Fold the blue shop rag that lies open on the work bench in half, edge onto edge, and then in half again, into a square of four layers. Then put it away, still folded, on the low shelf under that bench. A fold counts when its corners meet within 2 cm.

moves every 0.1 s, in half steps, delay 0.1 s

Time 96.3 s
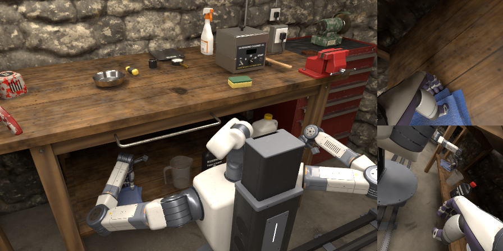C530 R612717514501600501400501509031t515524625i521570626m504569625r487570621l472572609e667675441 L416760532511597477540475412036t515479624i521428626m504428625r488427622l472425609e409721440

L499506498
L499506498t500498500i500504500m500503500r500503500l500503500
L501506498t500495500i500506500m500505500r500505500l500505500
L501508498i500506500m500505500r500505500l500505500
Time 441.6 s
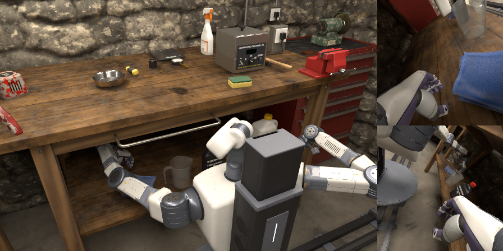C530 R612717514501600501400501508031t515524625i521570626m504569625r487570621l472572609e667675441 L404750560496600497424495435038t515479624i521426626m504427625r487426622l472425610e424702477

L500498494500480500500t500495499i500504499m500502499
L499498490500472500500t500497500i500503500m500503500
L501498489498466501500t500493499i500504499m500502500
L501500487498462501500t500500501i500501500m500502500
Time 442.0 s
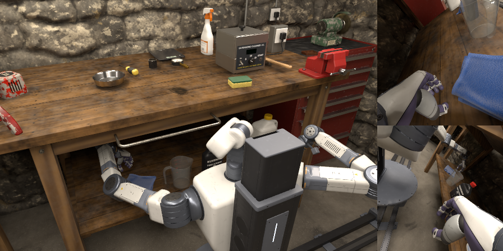C530 R612717514501600501400501509031t515524625i521570626m504569625r487570621l472572609e667675441 L404750558496600496435494424032t515476624i521429625m504429625r487429622l472427610e420707471

L501500487500462500500t500495500i500503500e472518450
L501500489500464500500t500502500i500499500m500501500
L503498489500464500500t500502500i500499500
L503500487500462500500
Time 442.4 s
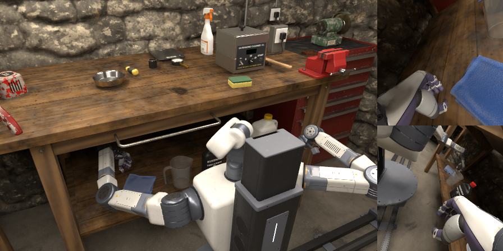C530 R612717514501600501400501509031t515524625i521570626m504569625r487570621l472572609e667675441 L404749556497600494457493410028t515474624i521431625m504430625r487429622l472427610e414711461

L501498487500462500500
L501500487498462499500
L501498489498464499500
L501500487498464501500
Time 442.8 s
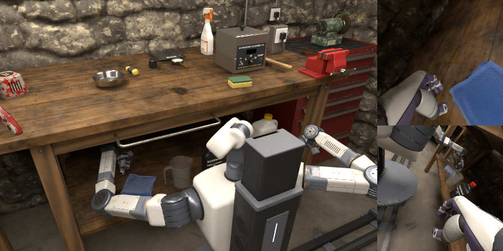C530 R612717514501600501400501509031t515524625i521570626m504569625r487570621l472572609e667675441 L405749553499600493483492402031t515476624i521430625m504430625r487429622l472427610e411713454

L501500487500462500500
L501500487500462500500
L501500487498462499500
L501500487498464499500
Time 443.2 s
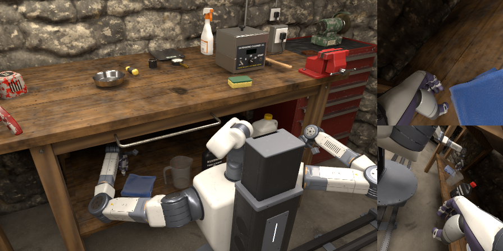C530 R612717514501600501400501508031t515524625i521570626m504569625r487570621l472572609e667675441 L405749550500600492510492401031t515476624i521430625m504430625r487429622l472427610e410714450

L501500489498464501500
L501500487498462501500e496496493
L501500487498462499500
L499498488499462498500
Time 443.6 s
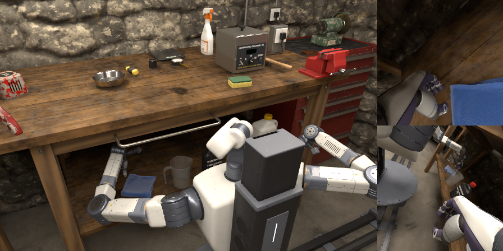C530 R612717514501600501400501509031t515524625i521570626m504569625r487570621l472572609e667675441 L405749548503600491537491407031t515476624i521430625m504430625r487429622l472427610e409714448

L501500489499464498500
L501500487498464501500
L503502487498464501500
L503502487498464499500
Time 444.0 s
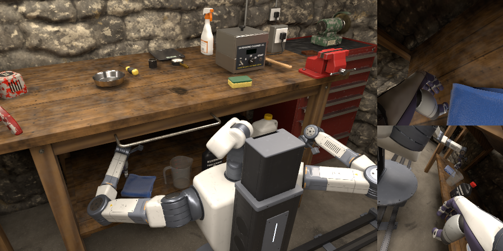C530 R612717514501600501400501508031t515524625i521570626m504569625r487570621l472572609e667675441 L405749545506600492560490420031t515476624i521430625m504430625r487429622l472427610e409714448

L503502487498462499500
L501504487498462499500
L501506487499464498500
L503506487499464498500
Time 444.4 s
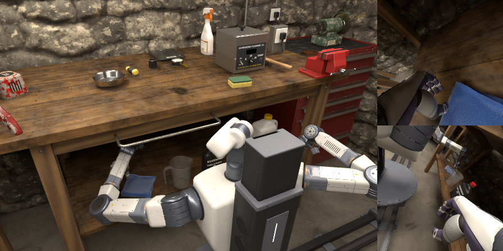C530 R612717514501600501400501508031t515524625i521570626m504569625r487570621l472572609e667675441 L406750542509599493579489440031t515476624i521430625m504430625r487429622l472427610e410716449

L502504485498464499500
L502506485498464499500e503498512
L503506487499464498500e503498512
L503506489499468498500e507506511
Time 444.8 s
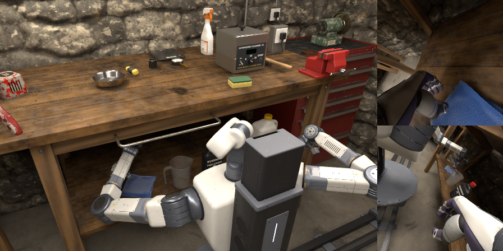C530 R612717514501600501400501508031t515524625i521570626m504569625r487570621l472572609e667675441 L406751539512599495592487462031t515476624i521430625m504430625r487429622l472427610e411717451

L501506489499472498500
L500506492498478499500
L500504494498486501500
L501500498500492500500
